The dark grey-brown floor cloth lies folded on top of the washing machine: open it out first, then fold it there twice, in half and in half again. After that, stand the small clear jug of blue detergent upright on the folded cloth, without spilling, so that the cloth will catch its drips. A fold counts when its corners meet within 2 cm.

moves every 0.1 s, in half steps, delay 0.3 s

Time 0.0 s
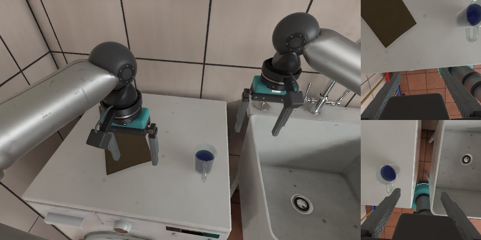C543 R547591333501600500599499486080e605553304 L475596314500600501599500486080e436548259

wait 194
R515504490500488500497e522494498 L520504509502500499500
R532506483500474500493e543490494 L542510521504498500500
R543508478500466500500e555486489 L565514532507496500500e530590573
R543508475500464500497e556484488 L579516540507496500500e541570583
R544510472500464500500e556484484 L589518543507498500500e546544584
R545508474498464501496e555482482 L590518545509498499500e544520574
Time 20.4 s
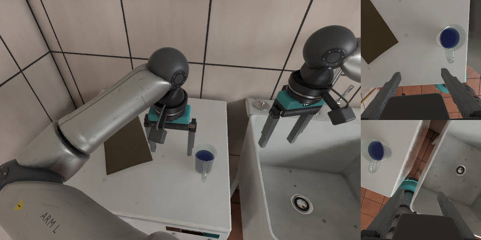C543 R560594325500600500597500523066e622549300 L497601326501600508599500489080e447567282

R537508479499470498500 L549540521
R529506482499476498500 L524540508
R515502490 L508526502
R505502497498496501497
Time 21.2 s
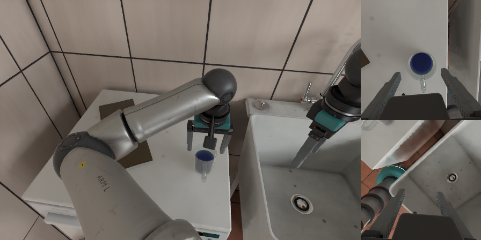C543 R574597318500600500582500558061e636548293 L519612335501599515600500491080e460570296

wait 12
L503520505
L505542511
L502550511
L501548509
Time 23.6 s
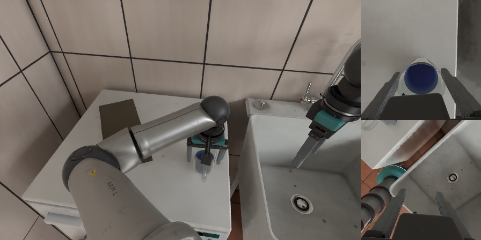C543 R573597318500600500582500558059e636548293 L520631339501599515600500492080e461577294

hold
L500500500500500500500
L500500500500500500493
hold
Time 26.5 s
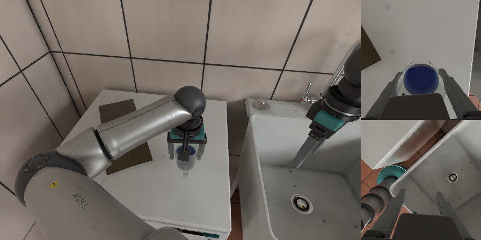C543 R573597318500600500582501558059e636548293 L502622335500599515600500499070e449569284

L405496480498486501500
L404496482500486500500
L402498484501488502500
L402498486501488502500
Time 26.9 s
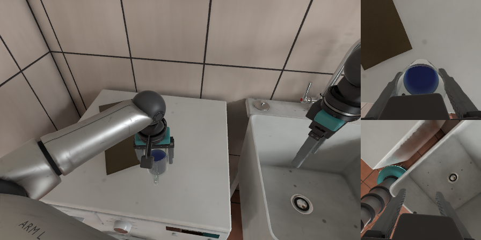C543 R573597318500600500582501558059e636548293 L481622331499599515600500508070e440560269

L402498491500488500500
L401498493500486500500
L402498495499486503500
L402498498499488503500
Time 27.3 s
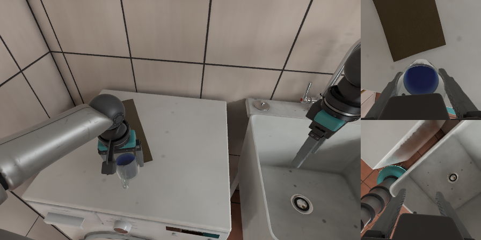C543 R573597318500600500582501558059e636548293 L460622328497599515598500517070e436550257

L400498502500486500500
L400498502500486500500
L404498501501488502500
L409500503499488503500
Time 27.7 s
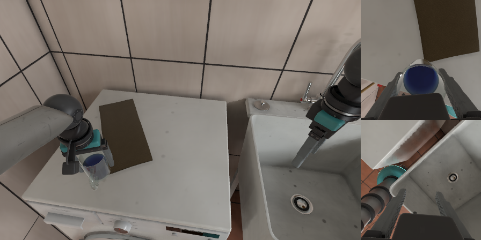C543 R573597318500600500582500557059e636548293 L439622327496599514596500527070e436545253

L417504503499488503500
L442518501501492502500
L465530501501496502500
L486532500
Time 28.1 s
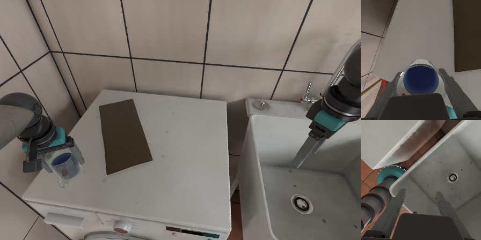C543 R573597318500600500582500557059e636548293 L418622327495599514593500536070e436547255

L496530500
L499524498
L502520499
hold
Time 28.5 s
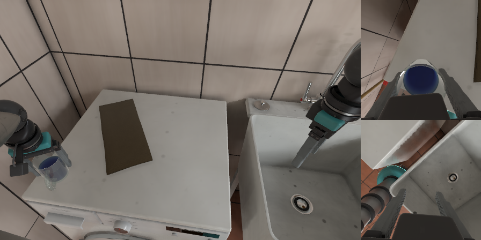C543 R573597318500600500582500557059e636548293 L409628328494599514592500540070e436551258

L500502500
L500498500
hold
hold
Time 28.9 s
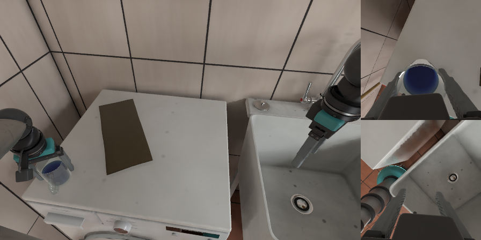C543 R573597318500600500582500557059e636548293 L409632328494599514592500540070e436553259

hold
hold
hold
hold
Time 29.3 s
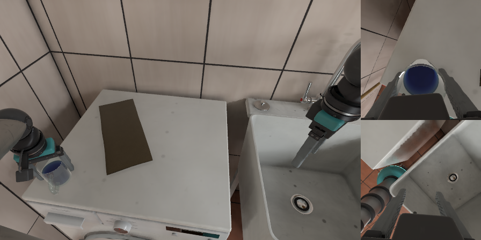C543 R573597318500600500582500557059e636548293 L409632328494599514592500540070e436553259

hold
hold
hold
hold
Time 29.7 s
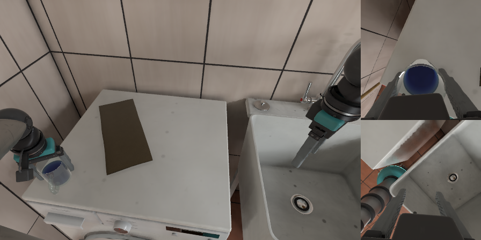C543 R573597318500600500582500558059e636548293 L409632328494599514592500540070e436553259

hold
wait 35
L500500500
L500502500
hold
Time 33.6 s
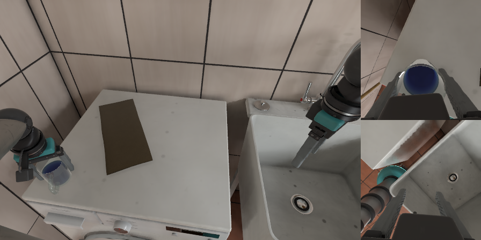C543 R573597318500600500582500558059e636548293 L409632328494599514592500540070e436553259

hold
hold
hold
hold
hold
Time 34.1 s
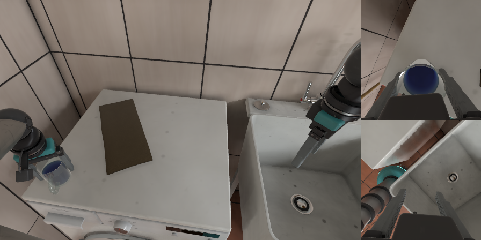C543 R573597318500600500582500557059e636548293 L409632328494599514592500540070e436553259

L500504500500500500514
hold
hold
hold
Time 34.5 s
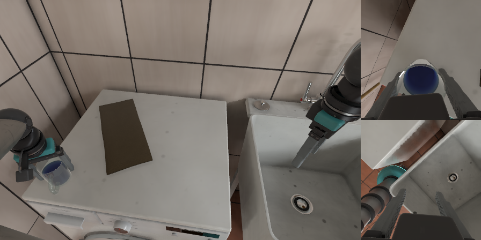C543 R573597318500600500582500558059e636548293 L409632328494599514592500540070e436553259

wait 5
L501494497
L502474496
L503452493
L505432492
L509420492
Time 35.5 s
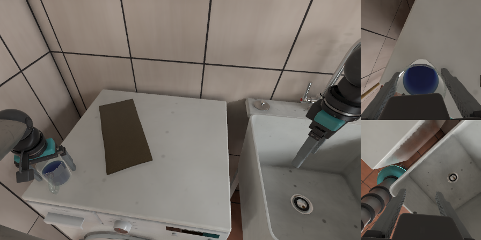C543 R573597318500600500582500558059e636548293 L409633328494599514592500540080e436553259

L518422495499500498500e496486479
L533432503496500498500e499498491
R500500500 L560464521493502497500
L586496536491504496500
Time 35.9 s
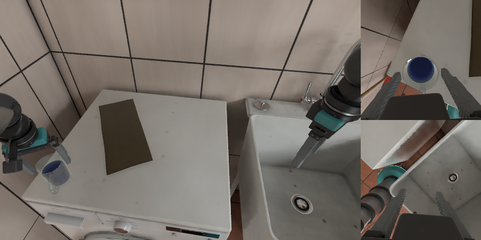C543 R573597318500600500582500557059e636548293 L410619326493599514592500540080e436547254

L598510543491504496500
L595510542489502497500
L595512542489502497500
L597516541491504496500
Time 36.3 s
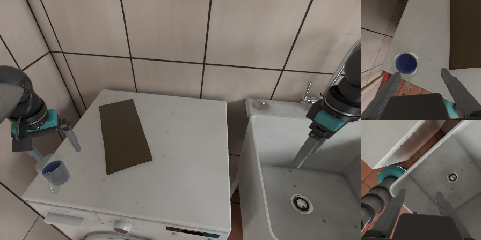C543 R574597318500600500582500558059e636548293 L422610329495599510592501539080e436549257

L592526537492504495500
L588540532493502497500
L577556525
L566566518
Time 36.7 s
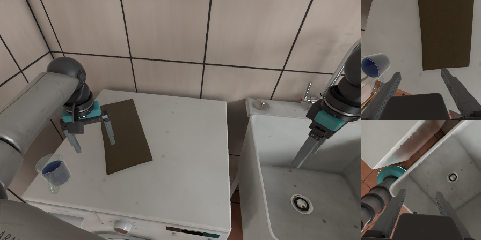C543 R574597318500600500582500557059e636548293 L443613338497600502593502537080e440557269

L548556512
L533540508
L517520504
hold
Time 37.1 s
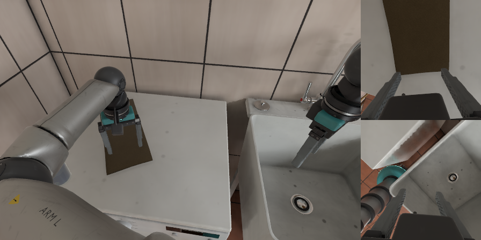C543 R574597318500600500582500558059e636548293 L460623344498600499593502536080e445565278

hold
hold
hold
L500500500
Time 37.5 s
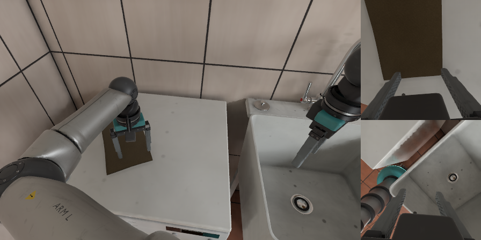C543 R573597318500600500582500558059e636548293 L465629345498600499593502536080e447567280

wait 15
L500518500
L501534502
L502534499
L500524500
L499520498
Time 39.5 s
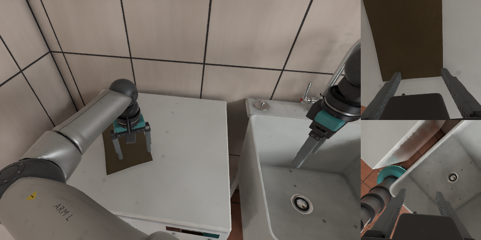C543 R574597318500600500582500558059e636548293 L465631345498600500593502536080e447568280

L500518500
L500512500
hold
hold
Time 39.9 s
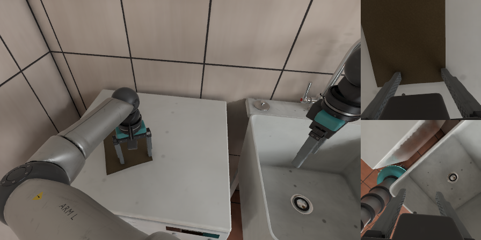C543 R573597318500600500582500558059e636548293 L465637345498600500593502536080e447570280

hold
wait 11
L515504490498494501500
L532502483498488501500
L540502477498486501500
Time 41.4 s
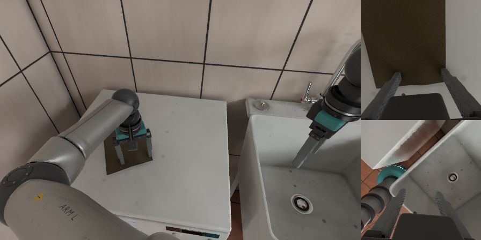C543 R574597318500600500582500558059e636548293 L465637345499600500593501536080e447570280

L543502478498486501500
L544502480498484501500
L544502480500484500500
L539502483500486500500
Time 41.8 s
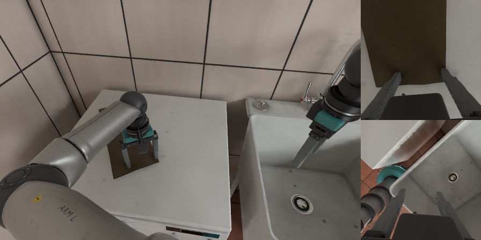C543 R574597318500600500582500557059e636548293 L471637342499600500590501543080e447570279

L534502486498488501500
L522502493
hold
L502504499499500498500
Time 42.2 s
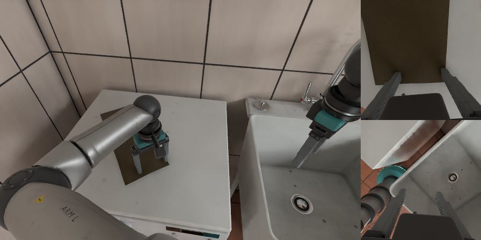C543 R573597318500600500582500558059e636548293 L480637338498600500585502553080e447571279

hold
hold
hold
hold
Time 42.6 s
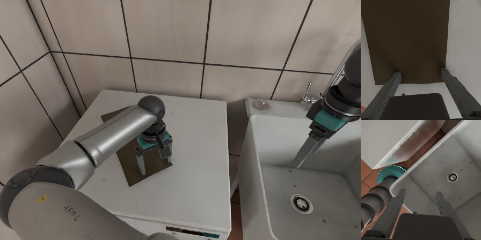C543 R573597318500600500582500558059e636548293 L482637338499600499584501555080e448572280

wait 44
L520502494500492500500
L542502488500484500500
L555502486500480500500
L564502488500478500500
L566502492500476500500
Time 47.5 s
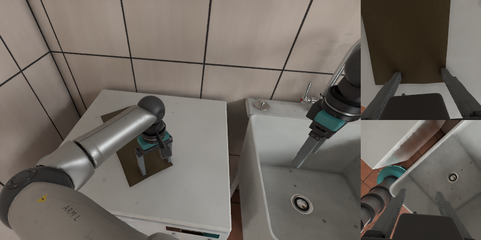C543 R573597318500600500582500557059e636548293 L483637337499600499582501557080e448572280

L565502495498476501500
L566504496498476501500e532518532
L566504499500476500500
L565504502500476500500
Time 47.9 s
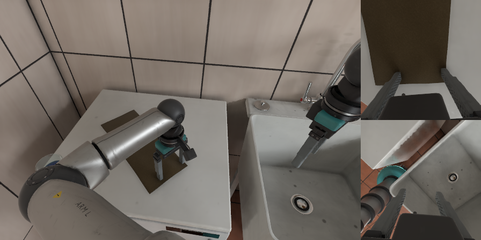C543 R573597318500600500582500558059e636548293 L496637335499600500572500570080e452576283

L566504503498476501500
L565504506498476501500
L563504510500476500500
L551504510500480500500
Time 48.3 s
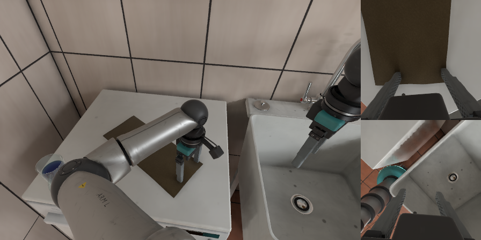C543 R573597318500600500582500558059e636548293 L510637335499600500558500581080e459580290

L539504506497486499500
L521504503
L508504502500498500500
hold
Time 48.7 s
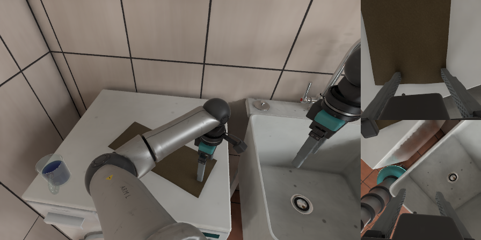C543 R573597318500600500582500557059e636548293 L522637337499600500544500590080e469584296

hold
hold
hold
hold
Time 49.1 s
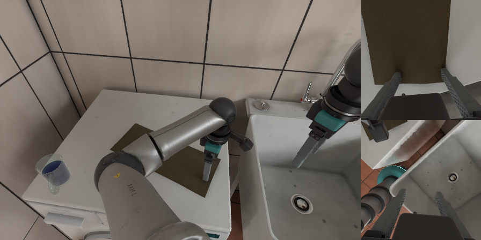C543 R573597318500600500582500557059e636548293 L525637337500600500540501591080e471585297

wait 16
R487502501500488500500 L500478500
R473504503500474500500 L494452502498500501497
R466504502500466500500 L467446511501500502500
R463504502500464500500 L439456519502502503500
R462504503502464499500 L415474527503502505500
R462506503502464499500 L400490532502502506500
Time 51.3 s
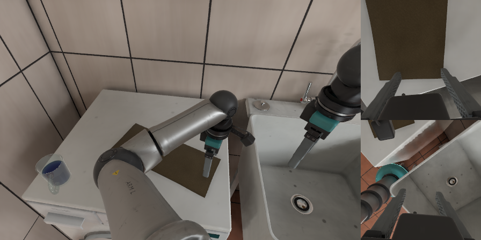C543 R570597318500600499574500567059e634549294 L524631337499600499541501591077e471583298

R460506504501464502500 L395498533502502506500
R458508505499464503500 L398498533504504507496e462472477
R454512505499464503500 L398500533504504507500
R447516505499464503500 L396498534504502507496
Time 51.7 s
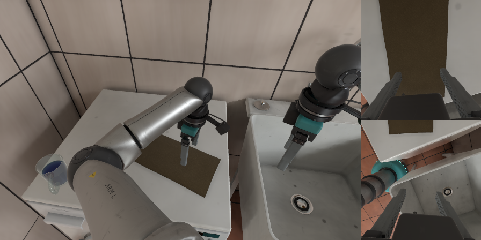C543 R562598318501600500553500585059e627549298 L505626344496600501542501591077e463578295

R435520505502464506500 L395498533504502507500
R429522507503464508500 L397498532504504507500
R424526507501464509500 L397498532504504507500
R423528508500464507500 L400498532504502507496
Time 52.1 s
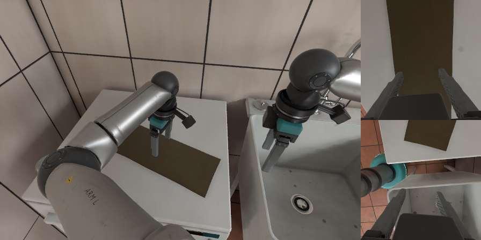C543 R551601320499600499528501596059e618551301 L483626351491600504544500590070e455573290

R423528508501464509500 L404498532504502507500
R423528508501466509500e438514503 L415498527503502505500
R427530508501466509500e443512500 L441498518502502503500
R432532508501466509500 L464500511
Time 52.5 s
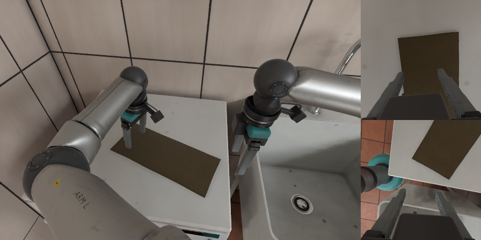C543 R534607321493600498501502600059e605555304 L461625358487599507546500589066e453570288

R445542506502474506500 L484500505502500503500
R460554504500484504500
R478556502
R493548500501498502500
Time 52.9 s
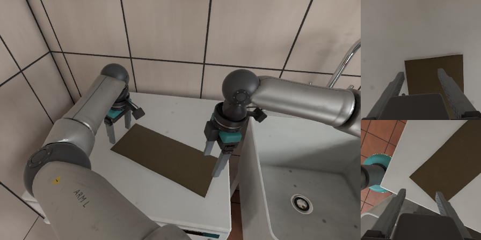C543 R519614323488599496475501597059e592558304 L450625361485599508547500588066e453569289

R500528500
hold
R500502500
hold
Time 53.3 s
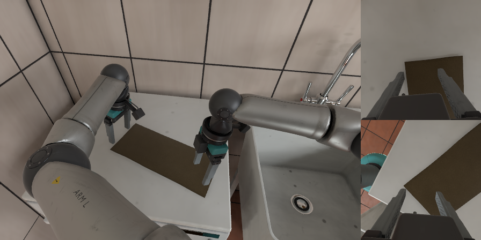C543 R515625323487599495470500596059e587564303 L449625361484598509547500588066e453569289

hold
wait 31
R502516503
R504534507
R505538508
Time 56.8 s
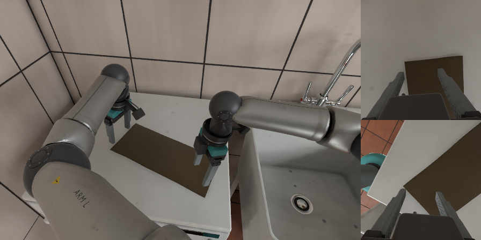C543 R515625323487599496471500596059e587565303 L450625361484598509547500588066e453569289

R504534507
R502526503
R501522502
R500518500
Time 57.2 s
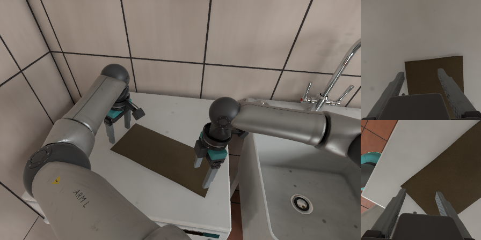C543 R516631325487599496471500596059e587568302 L450625361484598509547500588066e453569289

R500516500
R500510500
hold
hold
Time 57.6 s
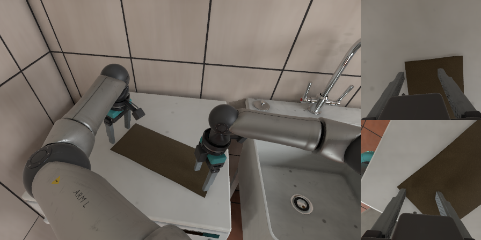C543 R516636325487599496471500596059e586571301 L450625361484598509547500588066e453569289

hold
hold
R500502500
R500504500
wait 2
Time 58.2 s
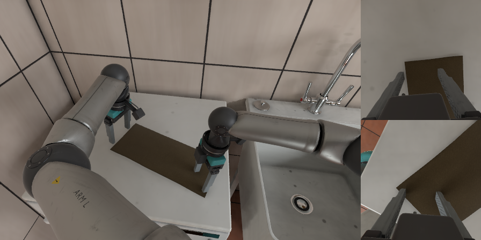C543 R516637325487599496471500596059e586571301 L450625361484598509547500588066e453569289

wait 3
R500502500
R500504500
hold
hold
R500500500500500500497
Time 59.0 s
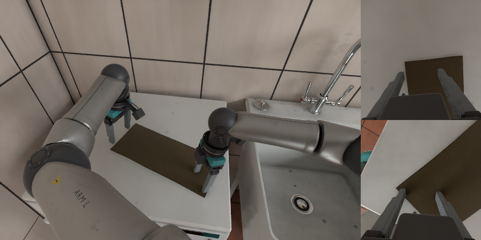C543 R516638325487599496471500596059e586572301 L450625361484598509547500588066e453569289

R500500500500500500496
R500500500500500500509
hold
hold
